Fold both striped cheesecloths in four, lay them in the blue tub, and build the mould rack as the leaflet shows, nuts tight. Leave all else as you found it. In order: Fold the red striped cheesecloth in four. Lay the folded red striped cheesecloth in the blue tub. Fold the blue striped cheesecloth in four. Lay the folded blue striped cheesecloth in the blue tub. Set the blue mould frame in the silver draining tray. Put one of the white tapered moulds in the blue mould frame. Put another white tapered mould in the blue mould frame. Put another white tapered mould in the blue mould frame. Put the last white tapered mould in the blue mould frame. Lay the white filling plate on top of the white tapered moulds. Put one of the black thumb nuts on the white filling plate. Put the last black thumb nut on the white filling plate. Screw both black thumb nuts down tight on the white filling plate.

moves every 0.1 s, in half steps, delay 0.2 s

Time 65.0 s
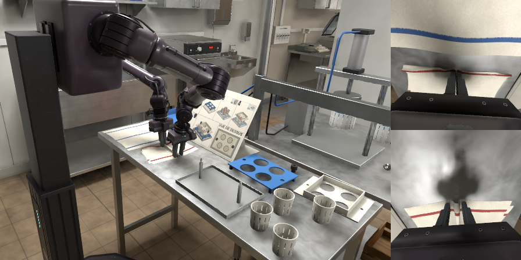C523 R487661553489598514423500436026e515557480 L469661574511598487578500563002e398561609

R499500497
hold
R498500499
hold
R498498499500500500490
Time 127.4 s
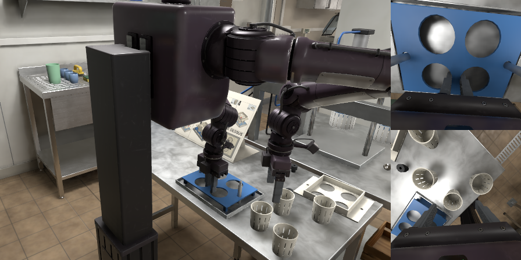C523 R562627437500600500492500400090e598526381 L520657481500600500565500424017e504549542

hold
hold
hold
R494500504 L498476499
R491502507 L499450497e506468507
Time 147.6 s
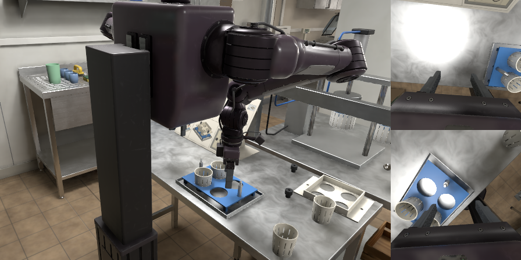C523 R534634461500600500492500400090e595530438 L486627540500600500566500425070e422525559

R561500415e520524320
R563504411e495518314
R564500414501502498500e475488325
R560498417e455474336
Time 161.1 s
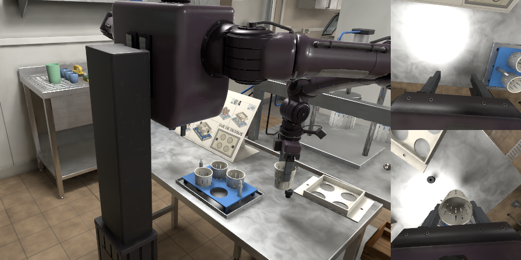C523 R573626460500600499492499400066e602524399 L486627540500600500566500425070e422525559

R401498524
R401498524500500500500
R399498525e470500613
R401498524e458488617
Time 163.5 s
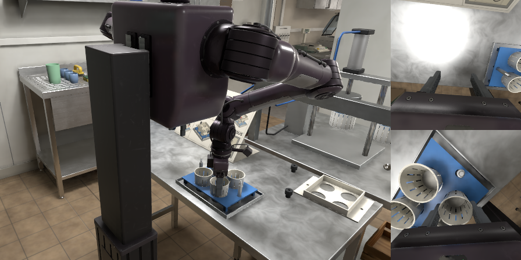C523 R526650473501600500493500400066e586545448 L486627540500600500566500425070e422525559

hold
hold
hold
R499478497 L502498494501502498475
R501454498502500501471 L505498489501504498500
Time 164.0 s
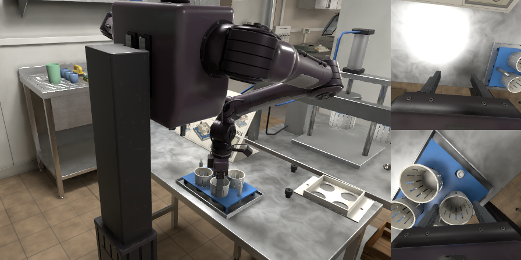C523 R526650473501600500493500400080e586545448 L486627540500600500566500425070e422525559

R507434499 L506496485503506497500
R518426499500504500500 L508496486503506497500
R552448500500512500500 L509498484502508496500
R587478499499520502500 L510498480502510494500
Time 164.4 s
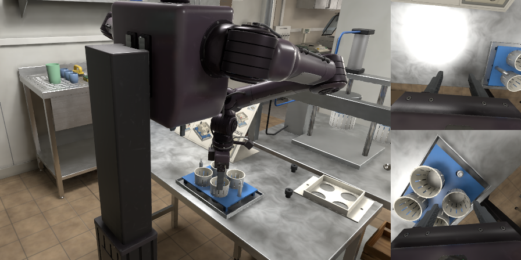C523 R527641473500600501492501400077e588540447 L487627538502600501564500423051e423525559

R602494499499526502500 L513496479504510495500
R604498500500526500500e531476431 L514496478504510495500
R602500499500524500500e525474435 L511496479503512493500e498508499
R602502499500524500500 L508496480503512493500e496510498
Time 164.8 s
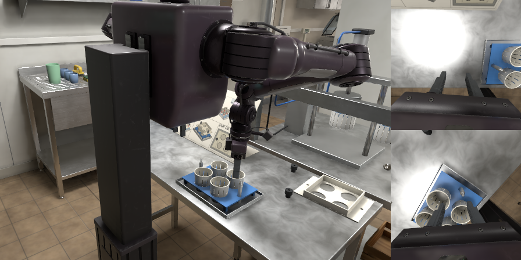C523 R543634474500600500479500402051e596532433 L489626535505600503558499419045e424525560

R602504499500520500500 L508496480502510494500e505508504
R602508499500518500500 L511498479502510494500e513504505
R603512497500516500500 L511498479504512495500
R605514498500516500500 L512496481504512495500
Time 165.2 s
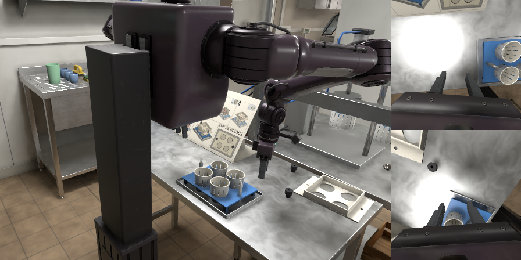C523 R566634474500600500462500407051e601528420 L491626531510599504551499414045e424527560

R604514500500516500500 L511496479503510493500
R602514499501516498500 L511498479503510493500
R598512497501516498500 L508498480502510494500
R598512499500516500500 L510496480502512494500
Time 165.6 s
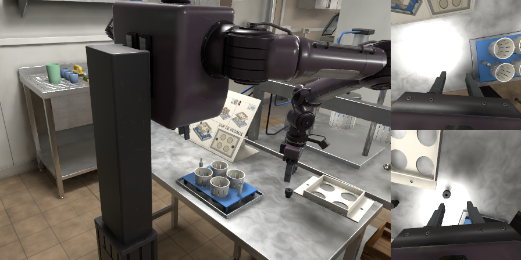C523 R589638474499600500451499413051e602528413 L494625527515599506543499410045e426528560

R601512501500516500500e497506518 L511496479504512495500
R602512499501516498500e497504529 L511498479504510495500
R604512500501516498500e494514534 L510498480502510494500
R601514501501516498500e491522544 L509498484502510494500
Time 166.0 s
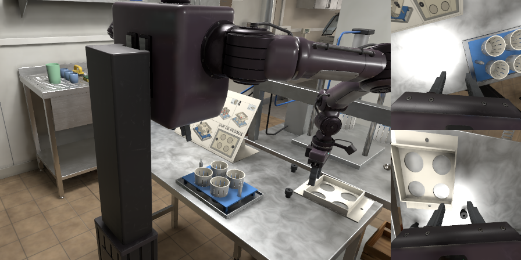C523 R612641474499600500440499420051e602530413 L497625522519598507535500406045e429528562

R591514501500516500500 L506498485502508494500
R580512501500514500500 L504498486502506496500
R552520500501508498500 L502498490502504496500
R524524499 L503498493501504498500
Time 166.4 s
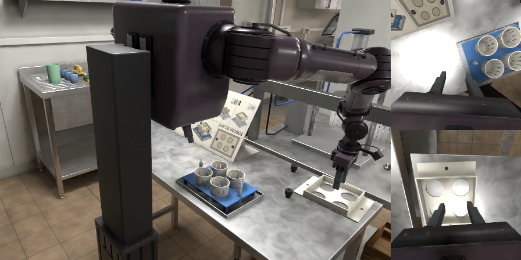C523 R634644475499600500431499428051e600533422 L499625519524597507529500404045e431529562

R508514497
hold
R497498497
hold
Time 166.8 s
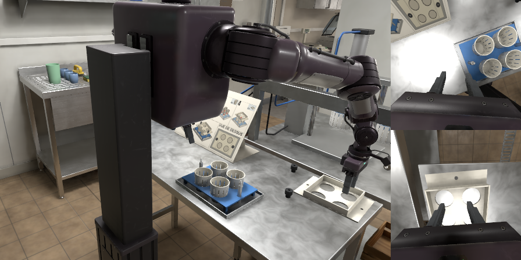C523 R642649475499600500429500430051e597539428 L500624518525597507526500403045e432529562

R497502497
R493514495498502499500
R489530491
R490542492
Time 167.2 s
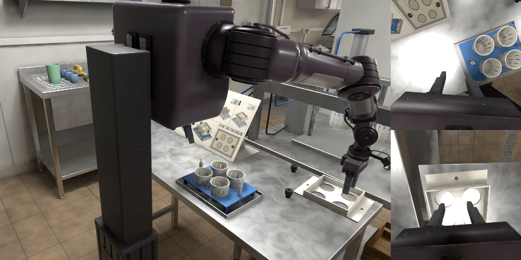C523 R642649475500600501429500430051e597539428 L500624518525597507526500403045e432529562

R495544496501500498500
R494538498
R497528497
R496512498
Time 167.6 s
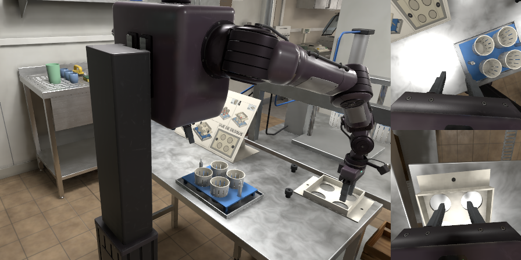C523 R641657474500600500428500431051e595545431 L500624518525597507526500403045e432529562

R496502498
hold
R497498497500500500460
R497498497500500500460
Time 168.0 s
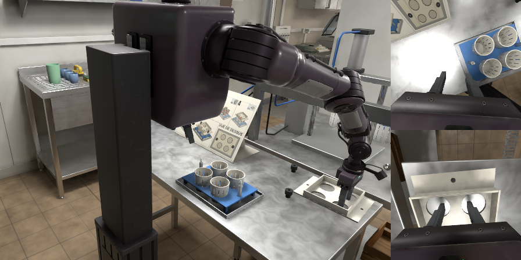C523 R641661474500600500428500431051e593549433 L500624518525597507526500403045e432529562

R497498497500500500460
R497498497500500500460
R495498496500500500469
hold
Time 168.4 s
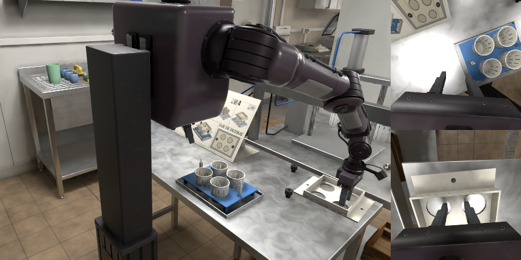C523 R641661474500600500428500431031e592549433 L500624518525597507526500403045e432529562

hold
hold
R491476496
R482454497
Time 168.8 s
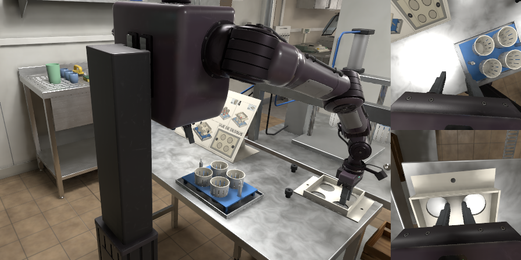C523 R641661474500600500428500431026e593549433 L500624518525597507526500403045e432529562

R472436499
R457428500
R439428501
R421434502e516456457
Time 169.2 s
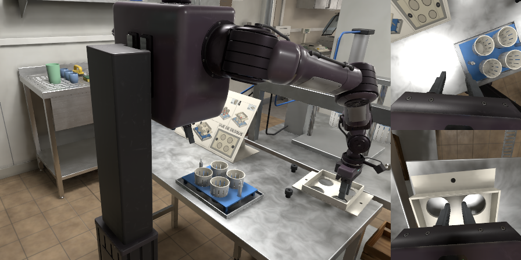C523 R637654474501600499428500431026e598541426 L500624518525597507526500403045e432529562

R410442504e510464465
R405448504e506472474
R399458504e503480482
R396468505499502502500e501490492
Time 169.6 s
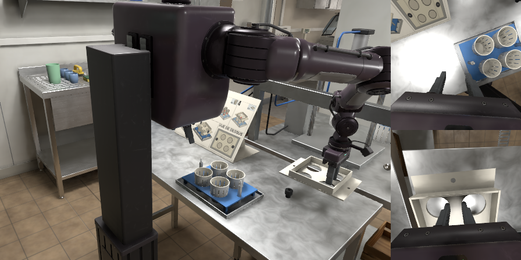C523 R622639475501600500428500431026e602531414 L500624517525597507526500403045e432529562

R394480504e500500500
R393490503502502501500e499506508
R392496505502502501500e498508516
R393500503e496508531
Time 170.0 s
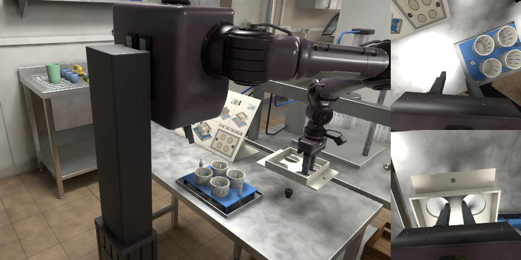C523 R599632476501600499427500431026e602528411 L500624518525597507526500403045e432530562

R392500501499502502500
R393496503
R393496503502502501500
R393498501501502503500
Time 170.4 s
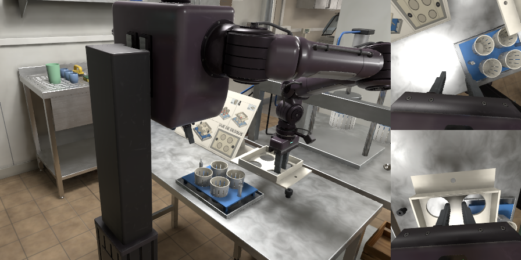C523 R576632477501600500426500433026e601530417 L500625518525597507526500403045e432529562

R393498503501502503500
R397498503e474518567
R412500503e472516562
R430504501499502502500e473506556
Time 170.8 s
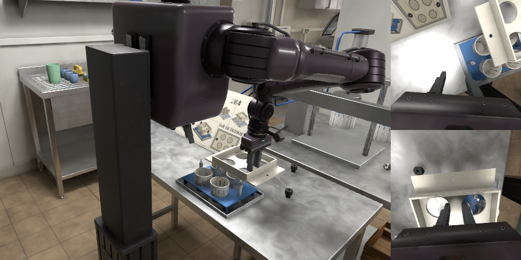C523 R552632478500600500425500434026e598535428 L500624518525597507526500403045e432529563

R450512501e477498545
R468518500502500501500e483500530
R486510498
R495502496
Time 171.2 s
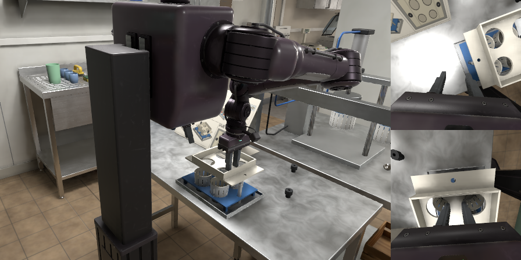C523 R536634479500600500424500435026e592536441 L500624518525597507526500403045e432529563

hold
hold
R501504498500500500500
R501512498
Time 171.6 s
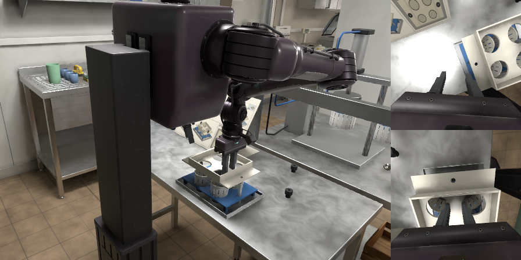C523 R534636479500600500424500435026e591537443 L500624518525597507526500403045e433529563

hold
R499500497500500500500
hold
hold
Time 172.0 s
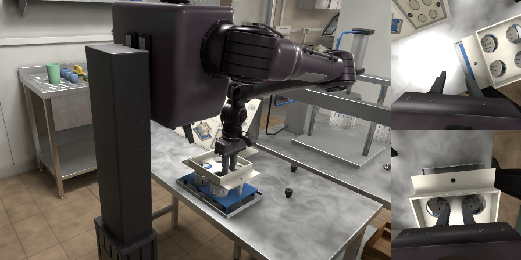C523 R534637479500600500424500435026e591538443 L500624518525597507526500403045e432529563

R501500498
R501504498
R499508497
R499508497
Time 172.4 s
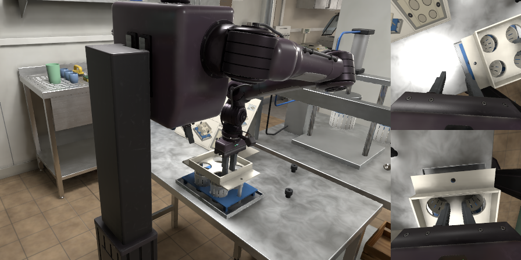C523 R534638479500600500424500435026e591538443 L500624518525597507526500403045e432529563

R502510496
R502510496
R501510498
R499508497
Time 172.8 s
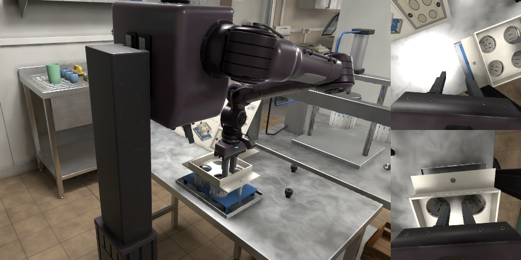C523 R535640479500600500424500435026e590539443 L500624518525597507526500403045e432529563

R499508497
R499508497
R499508497
R499498497
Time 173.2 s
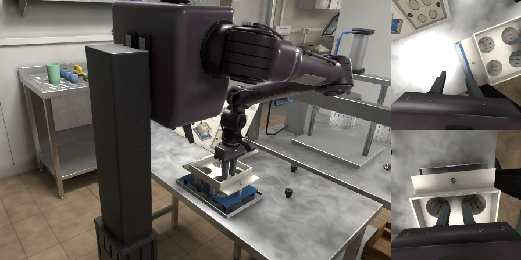C523 R535643479500600500424500435026e590541443 L500624518525597507526500403045e432529563

hold
R501498498
hold
hold
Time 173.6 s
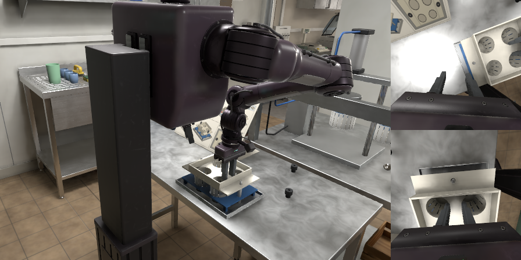C523 R534643479500600500424500435026e590541443 L500625518525597507526500403045e432529563

hold
R499498497500500500517
hold
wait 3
R502500496
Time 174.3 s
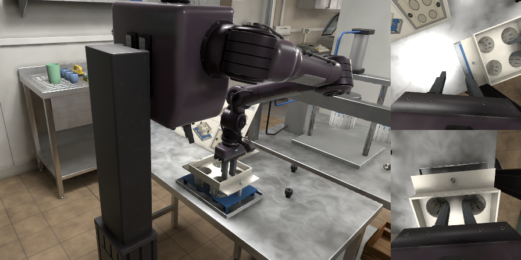C523 R534642479500600500424500435035e590541443 L500624518525597507526500403045e432529563

R502496496 L498498499500498500500
R501482498 L494498504499490502500
R499466497 L490500509497480501500
R502450496 L488500514495470502500
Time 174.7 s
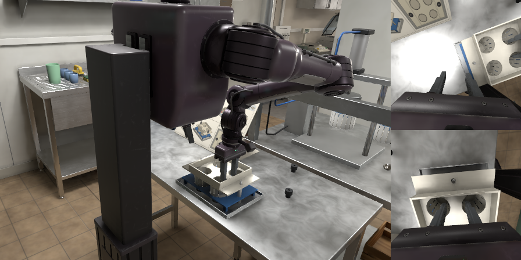C523 R535642479500600499424500435043e590541443 L500624518525597507528500404045e432529562

R506444500501498498508 L484498517495466502500
R525458513500488500500 L483498519495464502500
R544478525500480500500 L482500518495464502500
R558492533500474500500 L483500519494464504500
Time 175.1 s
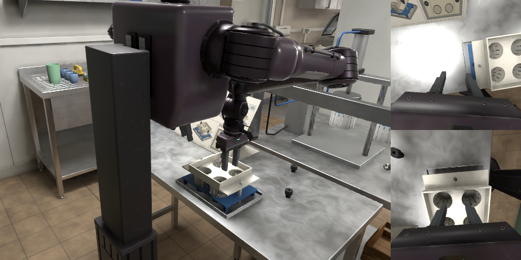C523 R536631480500600500425500433043e592536442 L497624522522597509549497413045e429529561

R563498535500472500500e509476489 L483500519496464505500
R564500533500472500500e505478493 L483500519497464503500
R562498532500472500500e504480495 L483500519495464502500
R562498534502472501500e504482495 L482500518495466502500
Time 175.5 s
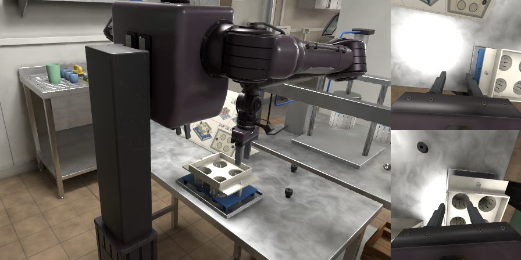C523 R549630488500600500440500420051e594530439 L493625527516598510571495430045e425528560

R562498534503472499500 L482498518495466502500e485494494
R562498532501472498500 L482498518494464504500
R564500533500472500500 L484498517494464504500
R563506535500472500500 L482500517495464502500
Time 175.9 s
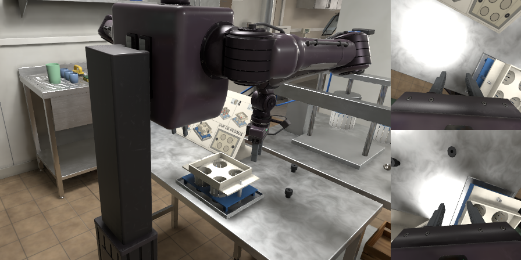C523 R563629496500600500459500409051e595526439 L489625531512599509587494452045e420528558

R561510536501472498500 L482500518497464503500
R560518533503472499500 L482500518494466504500
R560524533502472501500 L484498517495466502500
R562528534500472500500 L484498517495464502500
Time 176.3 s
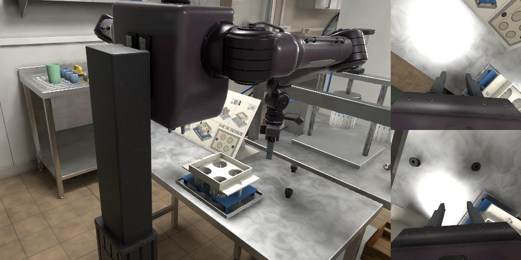C523 R577632504500600500479500402051e593525442 L485625536507599508597495478045e417527556

R562530534501472498500 L482500517494464504500
R560532533501472498500 L482500517494464504500
R560530533500474500500 L484498517497464503500
R549528527502476501500 L484498517497466503500
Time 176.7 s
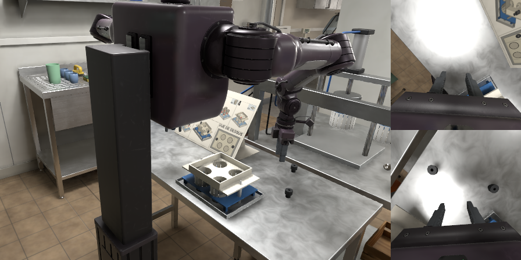C523 R590638513500600500501500400051e589528448 L482625540503600504600496506045e414527554

R538526518503480499500e469546528 L483498515495466502500
R523524507e473544519 L486498512495472502500
R509522499501498498500e478532512 L490498509497480501500
hold
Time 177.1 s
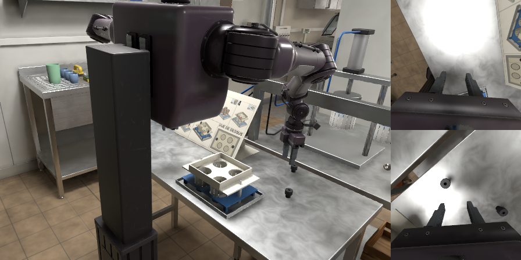C523 R600645519500600500517500401051e582536455 L478625545501600501595499532045e411527552

L499498497500498500500
hold
hold
R500500496
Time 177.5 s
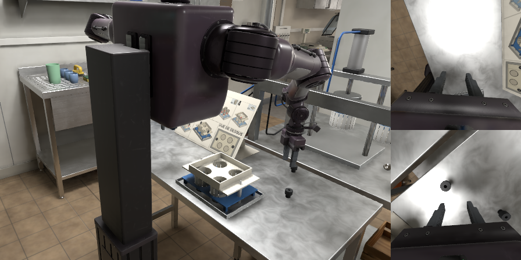C523 R601647519500600500518500402051e580539457 L477625546500600500593500538045e410526551

hold
B504500500
B513500500
B524500500
B529500500
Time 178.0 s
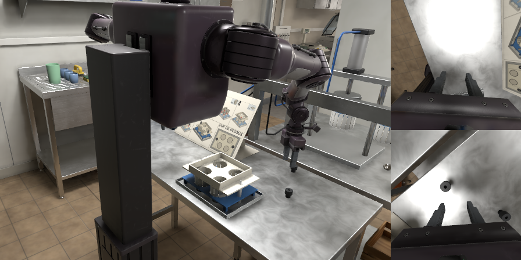C523 R601647519501600500517500402051e580539457 L478625546500600500593500538045e410526552

B528500500
B520500500
B509500500
hold
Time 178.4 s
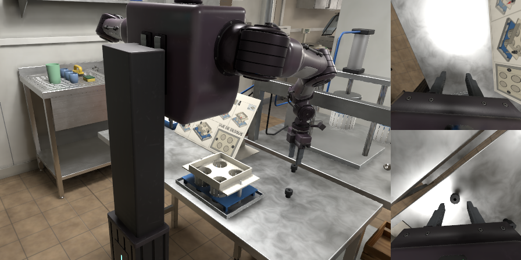C523 R611648527500600500517500402051e588540465 L487625554500600500593500538045e419526559

R488488486
hold
hold
hold
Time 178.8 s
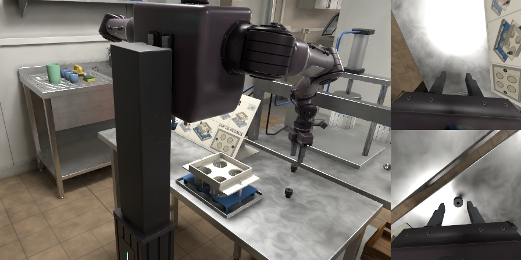C523 R611647528501600500517500402051e592539465 L487625554501600500593499538045e419526560

hold
hold
hold
hold
